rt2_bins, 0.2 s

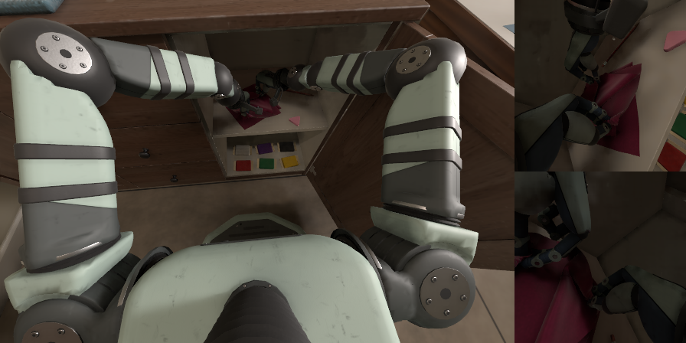R 670 -67 472, 26 21 -94, 73 60 33, 0, tips 12 32 105, 20 39 104, 5 41 107, -8 36 47. L 576 -2 464, 0 0 -100, -96 28 0, 0, tips 14 -38 102, 21 -47 105, 5 -46 104, -9 -36 47. Camera 115 -6 947, 42 -4 -91, -9 -100 0

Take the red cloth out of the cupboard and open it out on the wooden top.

0 116 122 132 125 131 115 255 128 128 128 128 128 128 128 128 128 128 128 128 116 136 137 128 129 126 253 128 128 128 128 128 128 128 128 128 128 128 128
